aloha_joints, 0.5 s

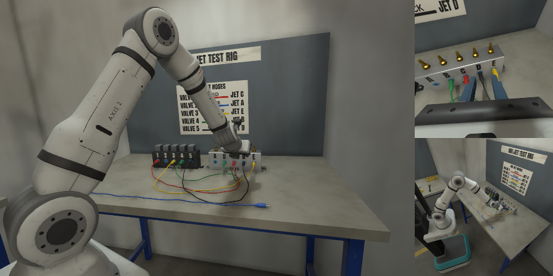R joints 9 31 112 -35 -22 25, 732 -63 106, 83 8 -55, 9 -100 -1, 32. Torso joints 430. Base. Camera -58 -398 370, 82 53 -21, 53 -85 -6
[0.164, 0.548, 1.947, -0.605, -0.389, 0.430, 0.29, 0.430, 0.000, 0.000, 0.000]

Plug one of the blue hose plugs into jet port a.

[0.095, 0.378, 2.240, 0.409, -0.574, -0.223, 0.29, 0.430, 0.000, 0.000, 0.000]
